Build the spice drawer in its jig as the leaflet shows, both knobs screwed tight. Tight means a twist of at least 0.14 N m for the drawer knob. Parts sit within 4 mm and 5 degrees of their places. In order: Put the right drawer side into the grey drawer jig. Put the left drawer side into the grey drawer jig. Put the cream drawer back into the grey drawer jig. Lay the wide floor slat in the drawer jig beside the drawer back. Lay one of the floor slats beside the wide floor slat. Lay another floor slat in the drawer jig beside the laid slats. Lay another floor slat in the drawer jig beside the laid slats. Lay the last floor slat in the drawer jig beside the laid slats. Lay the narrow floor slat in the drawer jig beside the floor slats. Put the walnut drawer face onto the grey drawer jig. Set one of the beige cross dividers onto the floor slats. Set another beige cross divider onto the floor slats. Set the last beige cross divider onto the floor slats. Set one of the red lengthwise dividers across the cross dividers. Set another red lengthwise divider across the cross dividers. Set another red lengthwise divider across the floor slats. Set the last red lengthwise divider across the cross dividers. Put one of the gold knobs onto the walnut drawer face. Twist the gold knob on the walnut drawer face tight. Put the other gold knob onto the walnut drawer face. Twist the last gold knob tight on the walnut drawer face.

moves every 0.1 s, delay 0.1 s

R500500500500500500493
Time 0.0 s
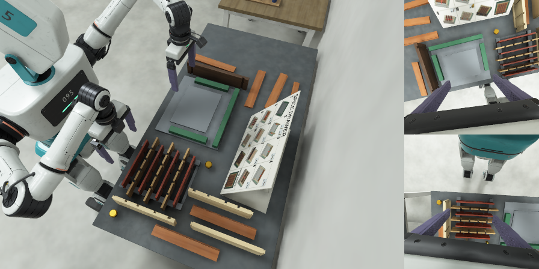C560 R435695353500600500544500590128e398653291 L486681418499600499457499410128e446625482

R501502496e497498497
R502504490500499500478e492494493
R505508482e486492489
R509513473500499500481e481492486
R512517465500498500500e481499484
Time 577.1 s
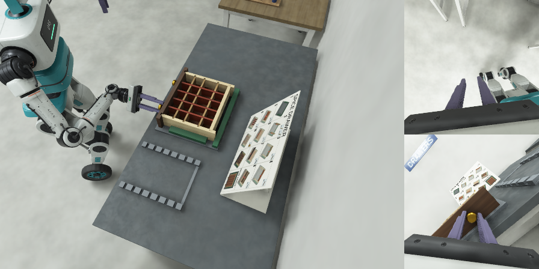C560 R459739424594501465479580444033e363734381 L375706561500600498508498400035e318650609

hold
R500500500500500500497
hold
R500500500500500500497
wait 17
R500500500502500499500
R500500500506500497500
R500500500510500496500
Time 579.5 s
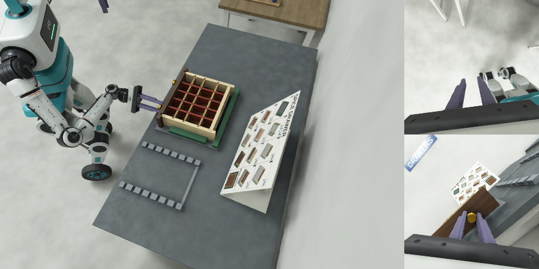C560 R459739424594501465479580444030e363734381 L375706561500600498508498400035e318650609

R500500500509500497500
R500499500507500498500
R500500500505500498500
R500500500504500498500
R500500500504500499500
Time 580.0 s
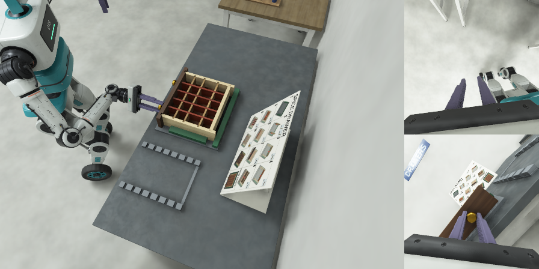C560 R459740424594501465483588455030e362735382 L375706561500600498508498400035e318650609

R500500500504500499500
R500500500504500498500
R500500500503500498500
R500500500503500499500
R500500500505500498500
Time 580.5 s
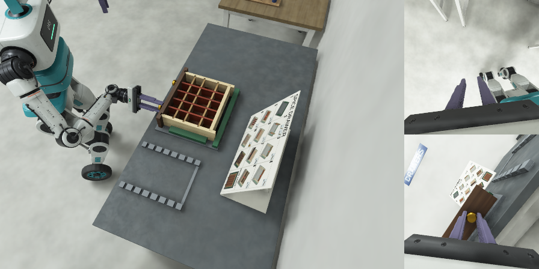C560 R459740424594500466486591461029e361735382 L375706561500600498508498400035e318650609

R500500500508500497500
R500500500510500497500
R500500500509500497500
R500500500497500501500
hold
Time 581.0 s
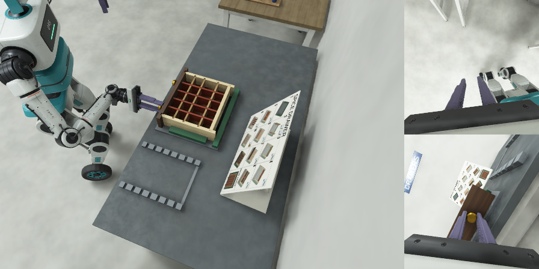C560 R459740424594500466490596473030e360736382 L375706561500600498508498400035e318650609

hold
hold
R500500500500500500497
R500500500500500500516
hold
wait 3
